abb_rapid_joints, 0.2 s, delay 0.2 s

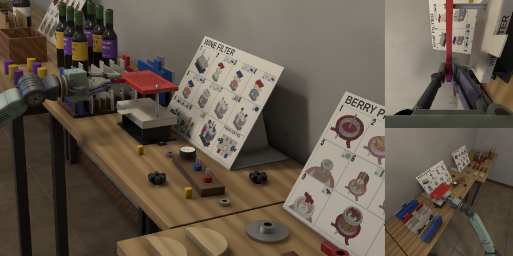R joints 114 38 -86 134 -94 41 60, 694 -112 158, 89 46 1, 1 0 -100, 12. Torso joints 591. Base. Camera 876 -1866 655, 3 94 -34, 100 -2 3
MoveAbsJ [114.1,38.3,-85.9,133.7,-93.9,40.6,60.1], vmax, fine, tool0;
g_MoveTo 11.6;
Set_torso [590.8];
Set_base [0.0,0.0,0.0];

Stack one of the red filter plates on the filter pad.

MoveAbsJ [115.5,37.3,-87.6,133.1,-93.1,40.5,57.4], vmax, fine, tool0;
g_MoveTo 0.0;
Set_base [0.0,-0.1,0.0];
